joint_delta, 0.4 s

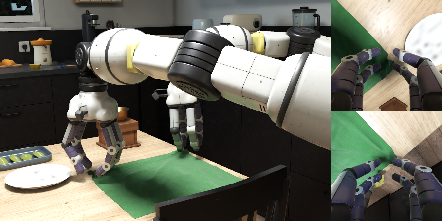R joints 107 11 -102 62 -69 94 -59, 820 -95 798, -10 -3 -99, 31 -95 -1, 36, tips 29 -31 234, 29 30 235, -29 30 234, -29 -30 235. L joints 109 8 -122 38 -59 86 42, 972 248 795, 3 5 -100, 95 31 4, 38, tips 29 32 235, 29 -32 234, -29 -33 235, -29 32 235. Torso joints 386. Camera 131 1174 1232, 51 -83 -21, -85 -52 -2

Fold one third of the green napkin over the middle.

R536507503564538496683502t500499500i500501500m500502500r500499500 L557559494615504494406501t500500500i500499500m500500500r500500500
